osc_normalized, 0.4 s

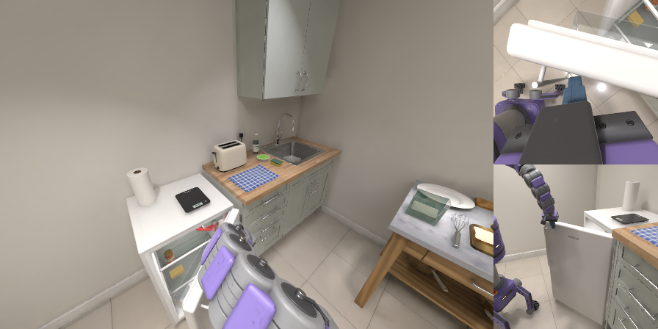R 441 289 318, -10 47 -88, 98 18 -1, 0. Base. Camera 64 144 1075, 88 1 -47, 2 -100 0

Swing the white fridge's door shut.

[0.158, 0.527, -0.004, 0.065, 0.004, -0.028, 1.00, 0.000, 0.000, 0.000]
